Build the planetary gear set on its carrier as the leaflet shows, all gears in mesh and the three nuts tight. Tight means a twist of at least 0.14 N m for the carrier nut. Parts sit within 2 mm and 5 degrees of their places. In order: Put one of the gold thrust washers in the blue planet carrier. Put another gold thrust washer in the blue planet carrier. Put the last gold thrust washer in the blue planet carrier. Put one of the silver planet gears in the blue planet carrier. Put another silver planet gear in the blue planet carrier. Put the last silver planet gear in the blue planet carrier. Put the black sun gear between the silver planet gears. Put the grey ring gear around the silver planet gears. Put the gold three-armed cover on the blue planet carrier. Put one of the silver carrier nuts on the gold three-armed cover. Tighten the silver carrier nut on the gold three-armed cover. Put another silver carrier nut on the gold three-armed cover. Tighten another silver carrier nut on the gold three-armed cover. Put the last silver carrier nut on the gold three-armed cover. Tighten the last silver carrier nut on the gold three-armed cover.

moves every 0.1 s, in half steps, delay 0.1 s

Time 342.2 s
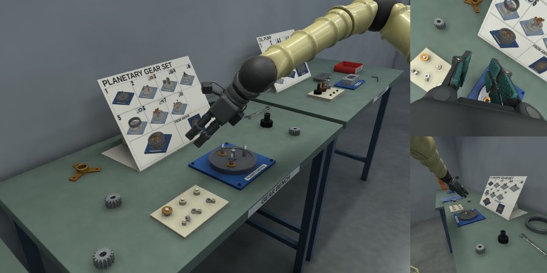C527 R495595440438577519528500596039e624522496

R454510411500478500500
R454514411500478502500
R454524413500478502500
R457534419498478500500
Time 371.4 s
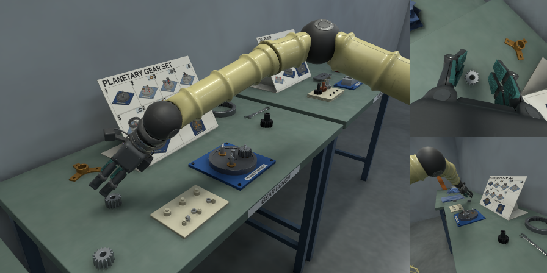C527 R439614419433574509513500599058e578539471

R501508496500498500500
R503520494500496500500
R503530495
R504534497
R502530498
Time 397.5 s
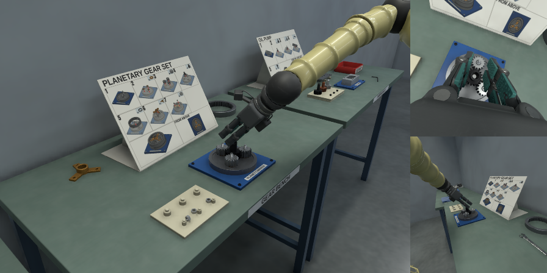C527 R522606468447576539559499581032e648524505

R502474560
R503478582500502500504
R505482596
R504486600
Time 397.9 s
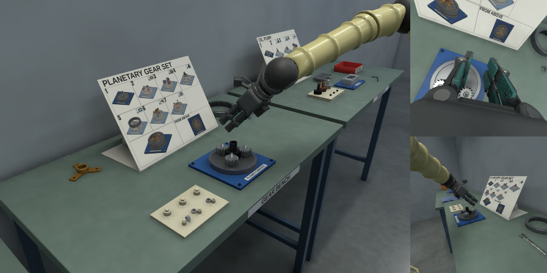C527 R523600486448576539559499581036e660525507

R504490602500502500500
R504494604
R504496604500502500500
R506496602
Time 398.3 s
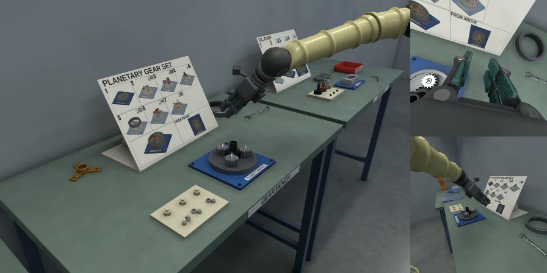C527 R524599509448576539560500580036e668529510

R506498602500502500500
R504500602e517524510
R504502602502502500500e514526510
R506504602
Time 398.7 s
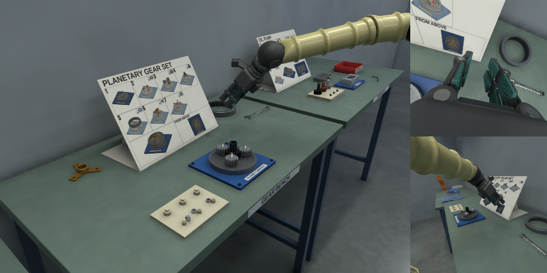C527 R525599529449577539561500579036e672533511

R504504602500502500500
R504506602500504500500
R504506602
R506510602
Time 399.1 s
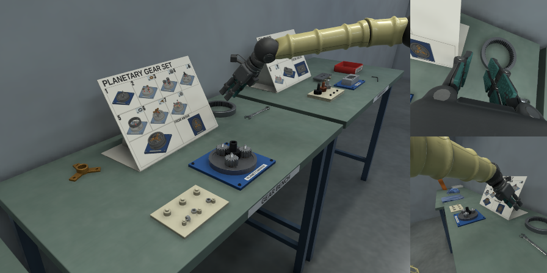C527 R526600555450577540562500578036e672538513

R506512600
R504514600500502500500
R504518600
R503522598502504502500
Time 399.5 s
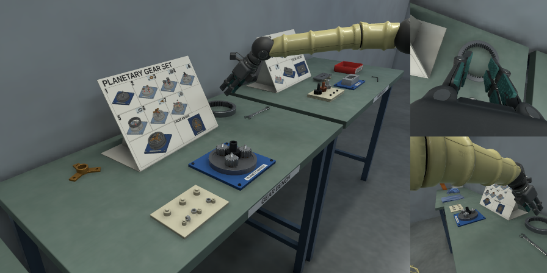C527 R527603575450577540563500578036e669542514

R502530589
R502536576
R501540554
R502538530
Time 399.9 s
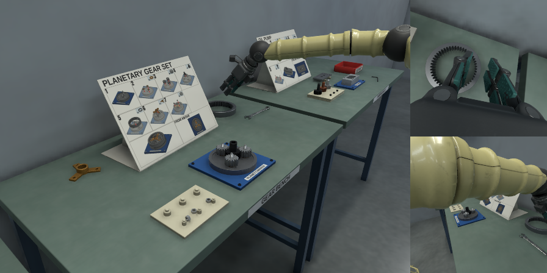C527 R529610594451577541564500577036e663548515

R499520510
hold
R497496496
hold
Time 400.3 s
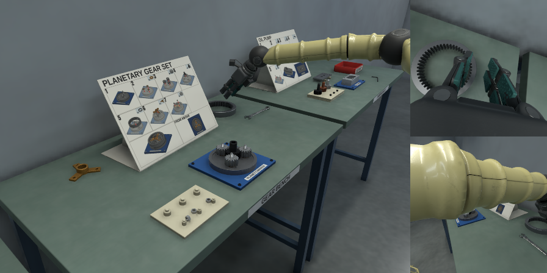C527 R529614597450576541564500577036e661551516

hold
hold
R494510497
R490524497500498498500
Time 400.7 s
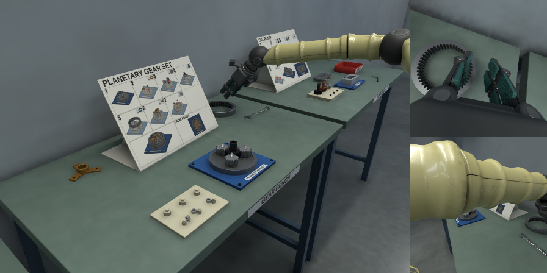C527 R528615597450576541564500577036e661551516

R490534497
R496538499
R500534498
R500528498
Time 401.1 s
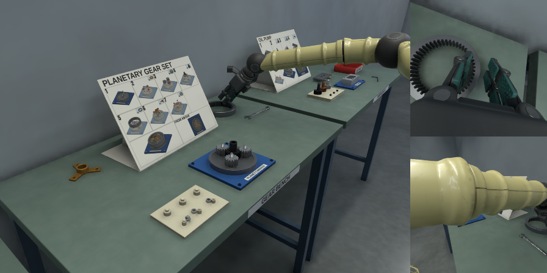C527 R527623597451577541563500577036e658554516

R500516498
hold
hold
R500498498500500500464
hold
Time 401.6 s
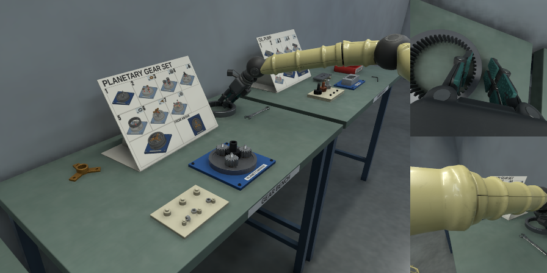C527 R527626597451577541563500577036e658555516

hold
hold
hold
hold
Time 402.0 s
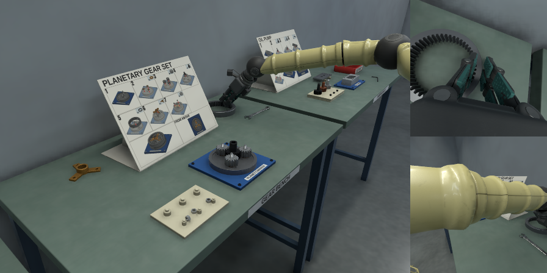C527 R527625596451577541563499577017e658555516

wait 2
R502486500
R508470499498498502500
R523452491
R537436479497498505500
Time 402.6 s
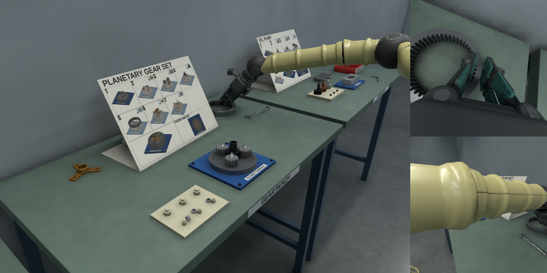C527 R529622597451577541563498578017e661553516

R543424460496496503500
R539428446496494503500
R529438433497494505500
R522448424497492505500e562492498
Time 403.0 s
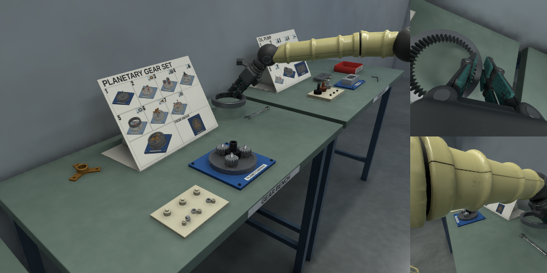C527 R537611588450577540560497580017e672548516

R515454417494490503500
R508458414494490503500
R500462411496490503500
R497466407496490503500
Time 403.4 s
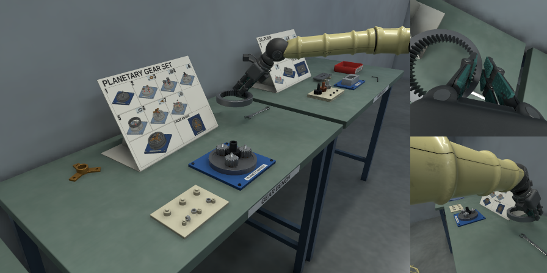C527 R540603571447577536554497584017e683546515

R495470408494490503500
R494474408494488503500
R492478408494488503500
R489478407496490503500
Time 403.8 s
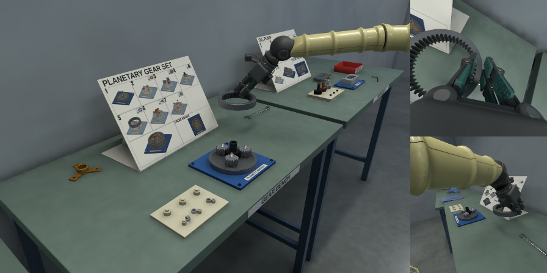C527 R538599550444577531546497589017e688543513

R487480407496490503500
R487482407494488503500
R488484409494488503500e498500500
R486486409494488503500
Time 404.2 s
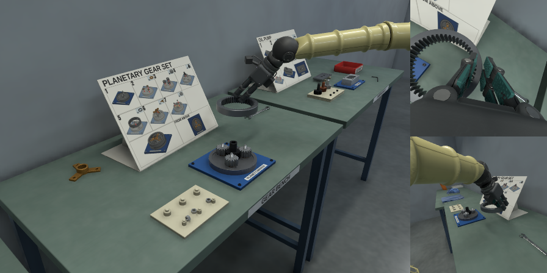C527 R535597530442577527538497592017e688541513

R484490409494488503500
R484490409496490501500
R483492407496490501500
R482496410496488503500
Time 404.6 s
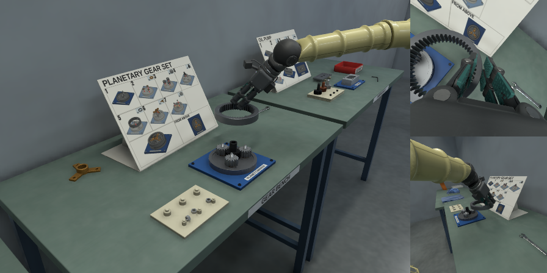C527 R532597514441577523532497595017e685539513

R482500412494488503500
R482502412494488501500
R482506414496488501500
R485512419496490501500e468500500
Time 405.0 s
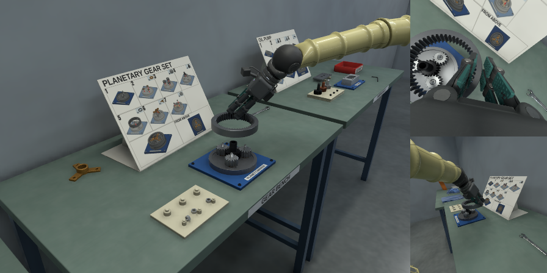C527 R526599492438577517522496597017e676534512

R490516439494492501500
R493518461494494501500
R498510482
hold
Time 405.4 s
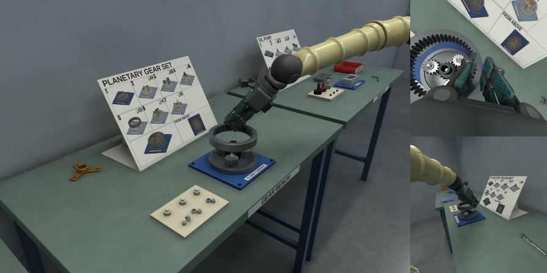C527 R524604484438577515519496598017e671535512

hold
R502492498494500501500
R502492498492500501500
hold
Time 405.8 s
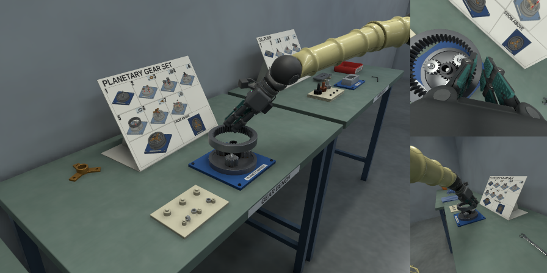C527 R524604483438577514518497598017e671535512

hold
hold
R501494496494500501500
R501500496494498503500
R503510495494496503500
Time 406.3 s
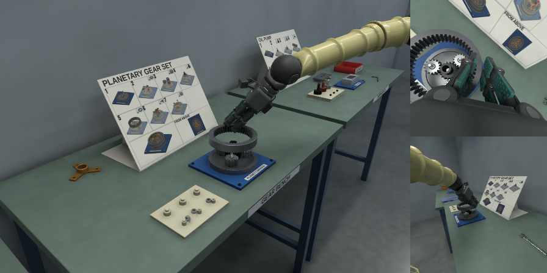C527 R524604483438577513518498598017e672535512

R505520495494494503500
R503522495
R502522498
R501522496
